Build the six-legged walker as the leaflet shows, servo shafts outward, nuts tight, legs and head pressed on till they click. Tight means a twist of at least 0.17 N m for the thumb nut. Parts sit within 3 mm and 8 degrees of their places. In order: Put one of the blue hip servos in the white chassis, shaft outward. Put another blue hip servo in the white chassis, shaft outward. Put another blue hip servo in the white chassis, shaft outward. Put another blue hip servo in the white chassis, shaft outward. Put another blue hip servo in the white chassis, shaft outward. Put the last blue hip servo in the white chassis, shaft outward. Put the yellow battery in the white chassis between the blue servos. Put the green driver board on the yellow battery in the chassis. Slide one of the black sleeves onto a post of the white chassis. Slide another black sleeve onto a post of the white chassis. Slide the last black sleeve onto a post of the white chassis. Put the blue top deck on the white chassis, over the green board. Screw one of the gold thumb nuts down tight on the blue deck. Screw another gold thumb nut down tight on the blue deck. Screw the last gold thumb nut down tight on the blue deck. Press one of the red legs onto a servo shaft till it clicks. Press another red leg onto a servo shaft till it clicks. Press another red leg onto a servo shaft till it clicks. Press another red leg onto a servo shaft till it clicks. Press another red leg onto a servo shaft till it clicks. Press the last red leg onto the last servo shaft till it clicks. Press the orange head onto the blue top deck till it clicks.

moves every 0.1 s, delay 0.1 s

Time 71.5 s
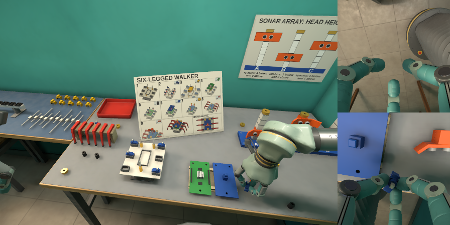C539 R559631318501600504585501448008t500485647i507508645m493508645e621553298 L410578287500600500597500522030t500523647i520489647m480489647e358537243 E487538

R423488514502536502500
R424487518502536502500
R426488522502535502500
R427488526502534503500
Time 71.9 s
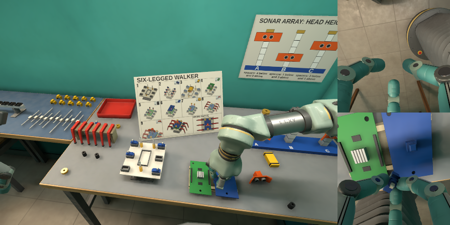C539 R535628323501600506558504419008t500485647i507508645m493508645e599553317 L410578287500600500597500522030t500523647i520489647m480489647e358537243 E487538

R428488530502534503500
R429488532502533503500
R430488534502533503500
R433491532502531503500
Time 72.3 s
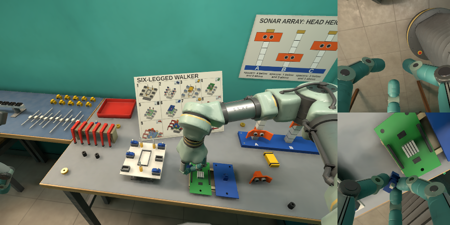C539 R511624333501600507523507403008t500485647i507508645m493508645e577555328 L410578287500600500597500522030t500523647i520489647m480489647e358537243 E487538

R439494530502529503500
R452499523502523502500
R469503515502515501500
R485505507502508501500
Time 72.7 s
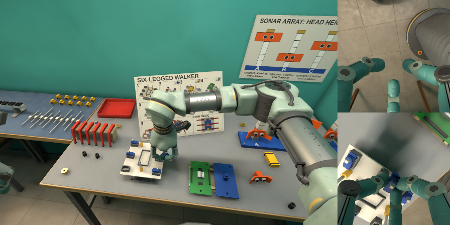C539 R492623343502600508492508401008t500485647i507508645m493508645e560557331 L410578287500600500597500522030t500523647i520489647m480489647e359537243 E487538

R495504503
hold
hold
hold
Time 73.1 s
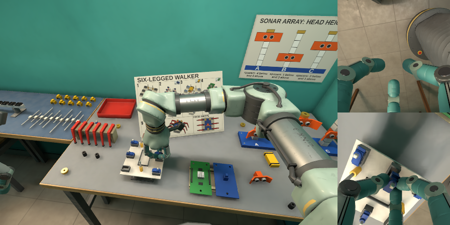C539 R489625345501600509487510401008t500485647i507508645m493508645e558558331 L410578287500600500597500522030t500523647i520489647m480489647e359537243 E487538

hold
hold
Ri495493496m505492496
R503499499
hold
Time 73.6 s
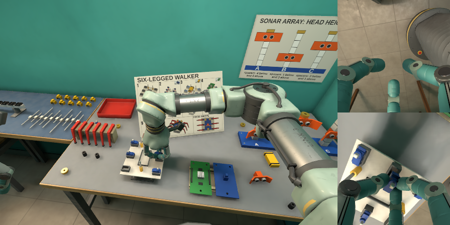C539 R489625345501600510487510401008t500485647i507508644m493508645e558558331 L410578287500600500597500522030t500523647i520489647m480489647e359537243 E487538

hold
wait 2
R501500499
R502502500
R502504500
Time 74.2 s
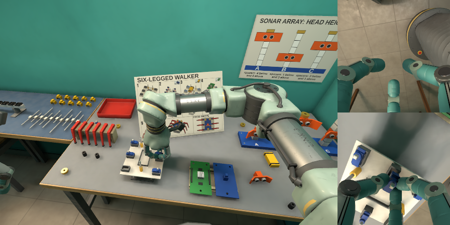C539 R489625345501600510487510401008t500485647i507508644m493508645e558558331 L410578287500600500597500522030t500523647i520489647m480489647e359537243 E487538

R502506500500500501500
R502506500
R502507500
R501506500
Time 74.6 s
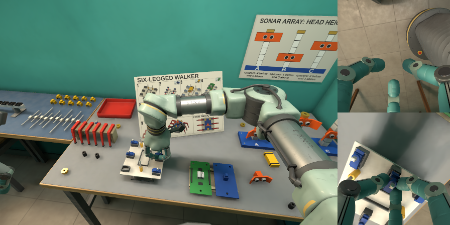C539 R489627345501600510487510401008t500485647i507508644m493508645e559560331 L410578287500600500597500522030t500523647i520489647m480489647e359537243 E487538

R501506499
R501503499
hold
hold
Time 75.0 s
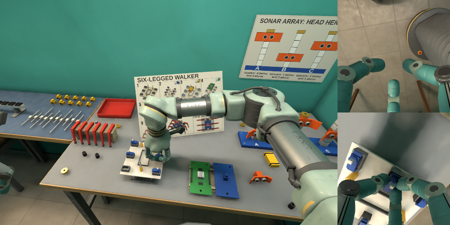C539 R489629345501600509487509401008t500485647i507508644m493508645e559561331 L410578287500600500597500522030t500523647i520489647m480489647e359537243 E487538

Ri495494497m506493496
R501498499t500508496i498496498m503495497
Rt500501498i505499500m495499500
R501496499t500495499i511503502m489503502
R501491499t500494499i512503502m488503502
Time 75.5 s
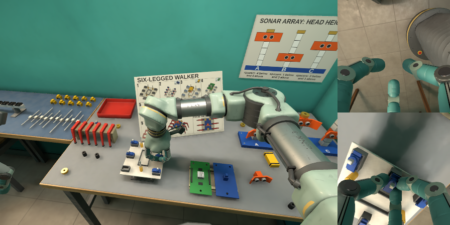C539 R489629345501600510487510401011t500483647i509508644m491508645e559561331 L410578287500600500597500522030t500523647i520489647m480489647e359537243 E487538

R501482499t500494500i511503503m489504502
R501464500t500497500i505502501m495502501
R501448500i501501500m499501500
R501444499t500501500
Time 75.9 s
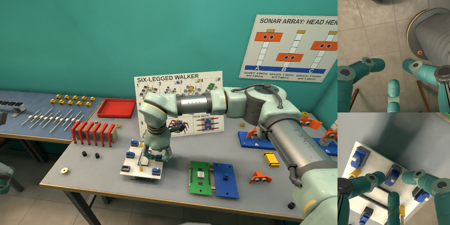C539 R489622345501600510487510401030t500477647i520511647m480511647e559555331 L410578287500600500597500522030t500523647i520489647m480489647e359537243 E487538

R501452498i499500500
R501470498
R501484499
hold
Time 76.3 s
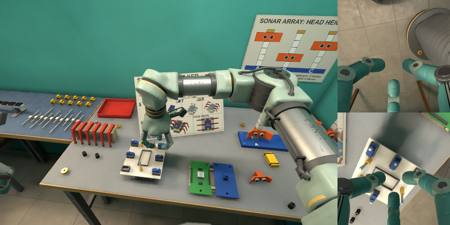C539 R489608345500600510487510401029t500478647i519511647m480511647e559547331 L410578287500600500597500522030t500523647i520489647m480489647e359537243 E487538

hold
hold
hold
B502503496
